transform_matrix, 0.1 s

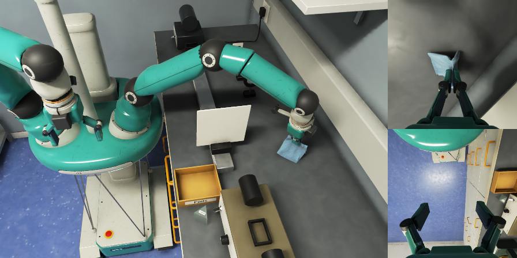R 368 51 269, 0 0 -100, 0 100 0, 96. L 304 721 75, -18 26 -95, -54 78 32, 2. Camera 872 263 823, -66 11 -74, 16 99 1
right matrix: -1.000 0.000 -0.001 0.368 0.000 1.000 -0.001 0.051 0.001 -0.001 -1.000 0.269; gripper: 0.096
left matrix: -0.818 -0.545 -0.184 0.304 -0.575 0.777 0.256 0.721 0.004 0.316 -0.949 0.075; gripper: 0.002

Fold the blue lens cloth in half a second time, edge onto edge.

right matrix: -1.000 0.000 0.000 0.368 0.000 1.000 0.000 0.051 0.000 0.000 -1.000 0.269
left matrix: -0.818 -0.508 -0.270 0.305 -0.575 0.722 0.384 0.720 0.000 0.469 -0.883 0.091; gripper: 0.000
